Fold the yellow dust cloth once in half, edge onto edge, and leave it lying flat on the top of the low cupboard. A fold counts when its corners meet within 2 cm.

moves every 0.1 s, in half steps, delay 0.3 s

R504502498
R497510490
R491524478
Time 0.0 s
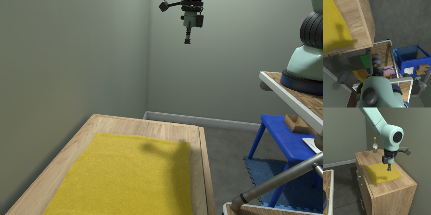C526 R521526433500600500511500599040e593410420

R480540461
R471554447
R467566438
R466570437501498502500
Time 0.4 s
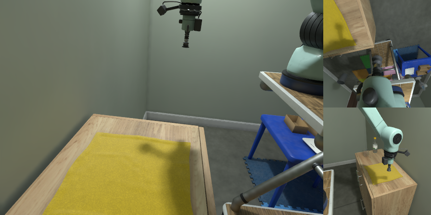C526 R519530430501600500511500599040e591411419

R465570435
R467570434
R465570435
R465570435
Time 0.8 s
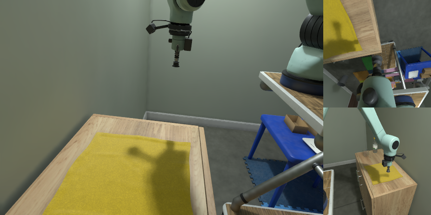C526 R512542418500600500511500599040e577418412

R466570437498498501500
R466570437
R465570435
R465570435
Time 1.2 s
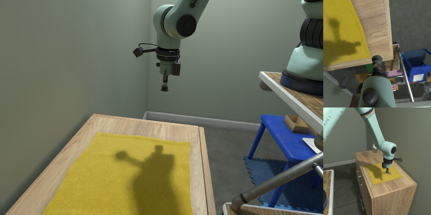C526 R504558404500600501510499599040e564430402

R468566440
R472562445
R479550457
R485536470
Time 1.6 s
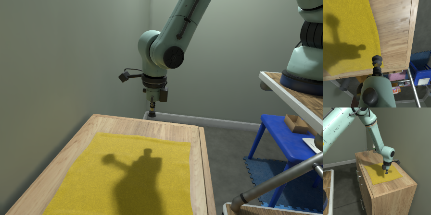C526 R495575388501600500510500600040e554444392

R491522482
R497512490
hold
hold
